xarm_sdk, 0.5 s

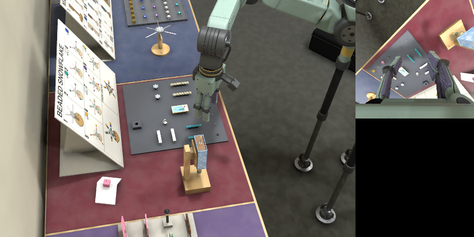R 743 204 149, 0 0 -100, 65 76 0, 62. Base. Camera 980 1059 1110, -11 -65 -75, -98 17 0
arm.set_servo_cartesian([742.9, 203.6, 149.5, -179.9, 0.1, 139.8])
arm.set_gripper_position(439)
base.move(0.0, 0.0, 0.0)

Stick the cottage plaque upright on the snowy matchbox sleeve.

arm.set_servo_cartesian([768.6, 149.2, 107.3, -179.9, 0.0, 119.0])
